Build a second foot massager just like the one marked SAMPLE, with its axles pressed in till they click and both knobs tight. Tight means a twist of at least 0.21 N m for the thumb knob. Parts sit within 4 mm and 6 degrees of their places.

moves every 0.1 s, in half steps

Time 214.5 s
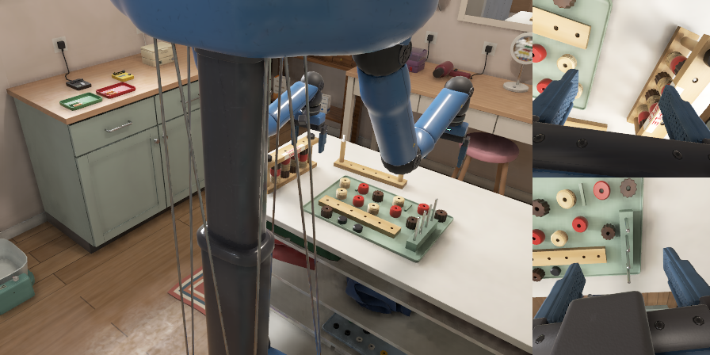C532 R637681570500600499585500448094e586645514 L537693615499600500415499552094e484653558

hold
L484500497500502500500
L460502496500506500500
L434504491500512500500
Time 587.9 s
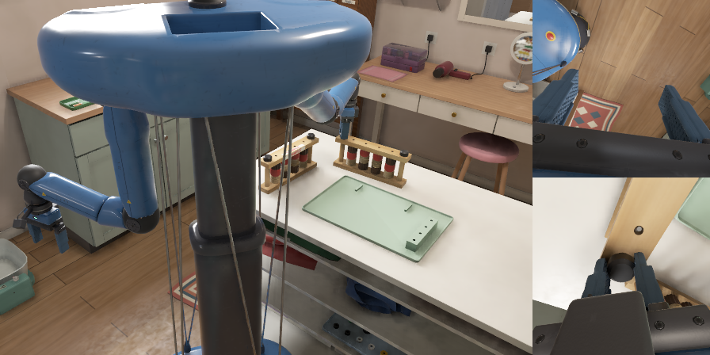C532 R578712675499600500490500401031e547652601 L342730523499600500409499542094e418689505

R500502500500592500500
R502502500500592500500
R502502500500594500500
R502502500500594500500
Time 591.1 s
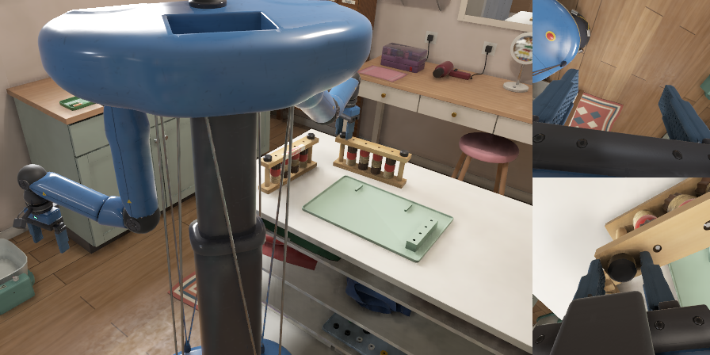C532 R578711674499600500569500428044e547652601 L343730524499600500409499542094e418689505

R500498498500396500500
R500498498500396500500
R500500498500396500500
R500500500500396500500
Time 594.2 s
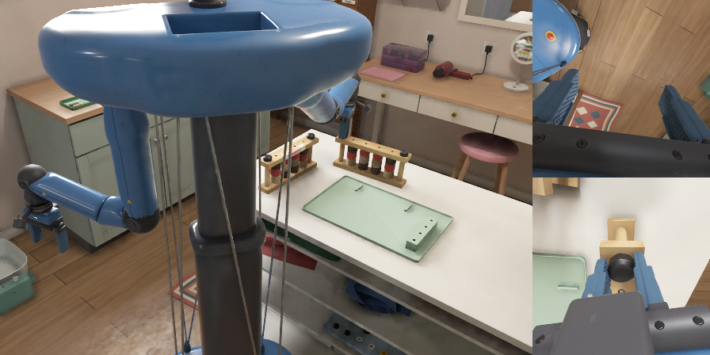C532 R579712674501600500541500591030e547652601 L343730524499600500409499542094e418689505

R500504498500526500500
R500504498500548500500
R500502500500568500500
R500502500500580500500
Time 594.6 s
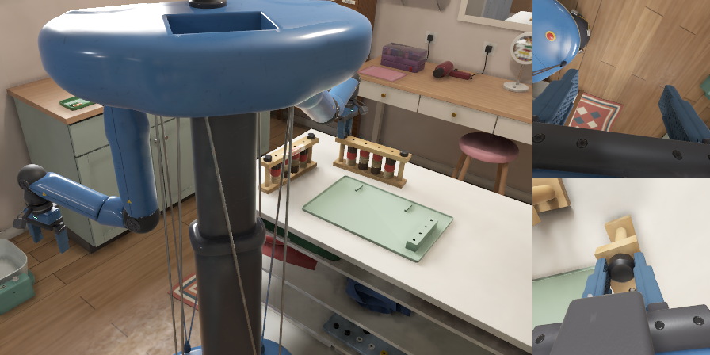C532 R579712674501600499574500567030e547652601 L343730524499600500409499542094e418689505

R500502498500584500500
R500502498500582500500
R500502498500582500500
R500502498500582500500
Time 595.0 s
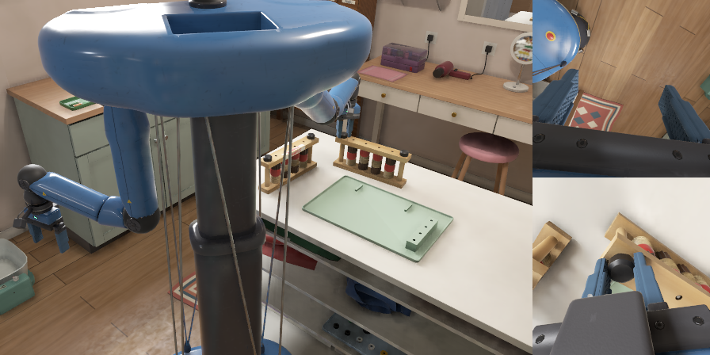C532 R579712674500600499599500510030e547652601 L343730524499600500409499542094e418689505

R500502498500582500500
R500502498500582500500
R500502498500582500500
R502502500500574500500
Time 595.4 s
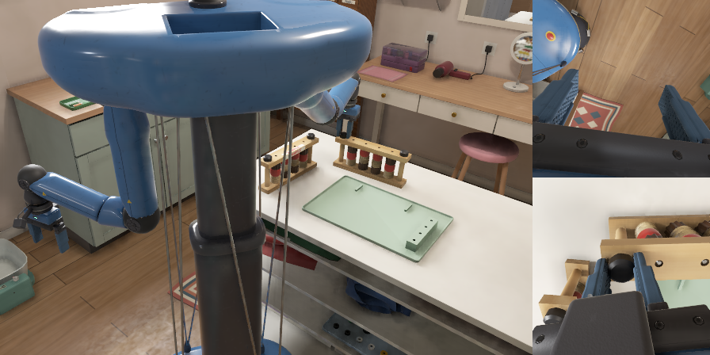C532 R578712674500600499587500451030e547652601 L343730524499600500409499542094e418689505

R502502500500556500500
R500502500500536500500
hold
hold
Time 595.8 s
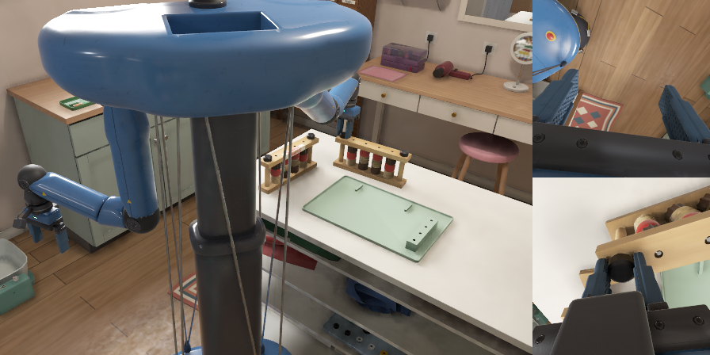C532 R578712674499600499574500432030e547652601 L343730524499600500409499542094e418689505

R500502500500500500500
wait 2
R500504500500522500500
R502504500500540500500
R502504500500528500500
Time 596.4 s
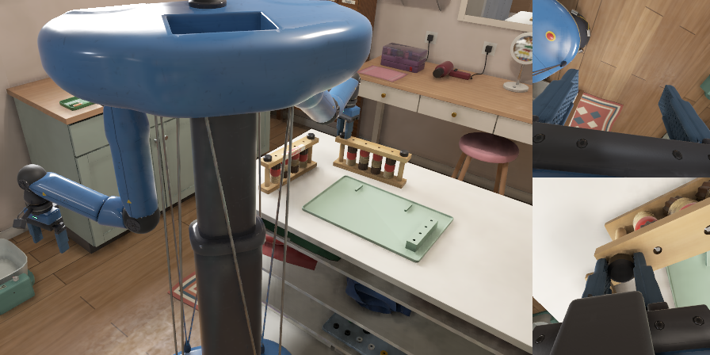C532 R578712674499600499562500422030e547652601 L342730523499600500409499542094e418689505

hold
R500504500
hold
R500504500500504500500
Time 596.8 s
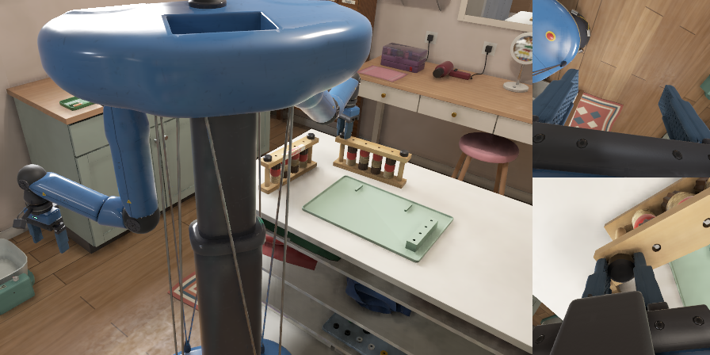C532 R578712674499600500559500419030e547652601 L343730524499600500409499542094e418689505

R500504500500522500500
R500504500500536500500
R500504500500526500500
R500504500500510500500
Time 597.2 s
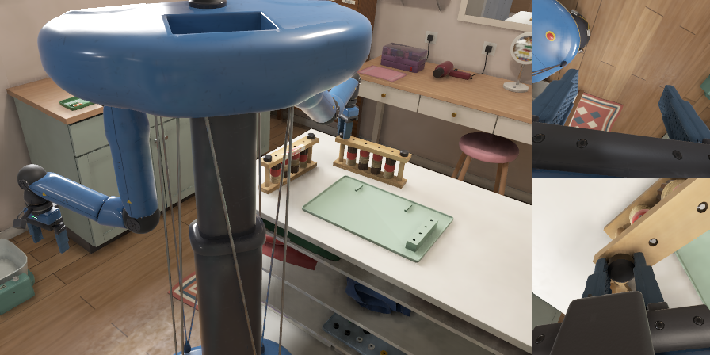C532 R578712674499600500543500410030e547652601 L343730524499600500409499542094e418689505

hold
hold
R500504500500522500500
R502504500500540500500
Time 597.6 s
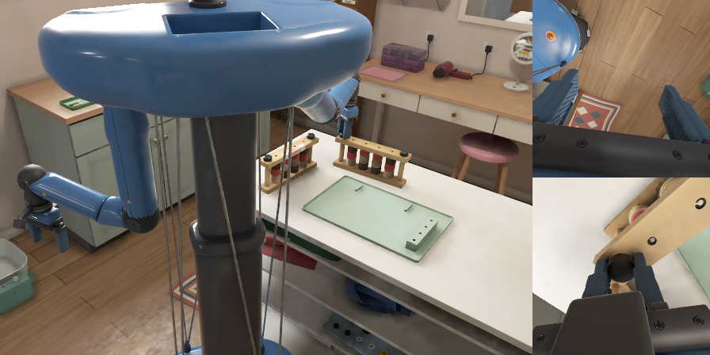C532 R578712674499600500535500406030e547652601 L343730524499600500409499542094e418689505

R502504500500530500500
hold
hold
R500504500500522500500
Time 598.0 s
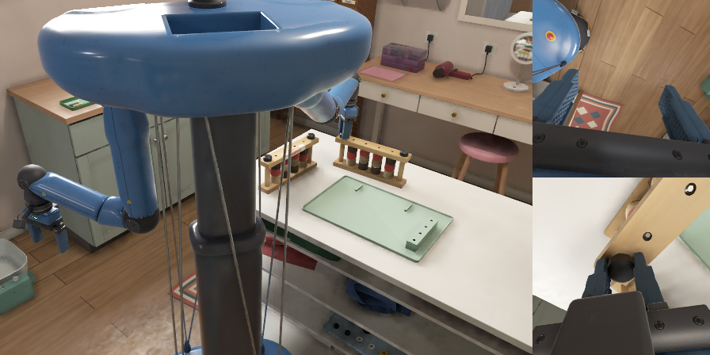C532 R578712674499600500523500403030e547652601 L342730523499600500409499542094e418689505

R500504500500542500500
R500504500500532500500
hold
hold
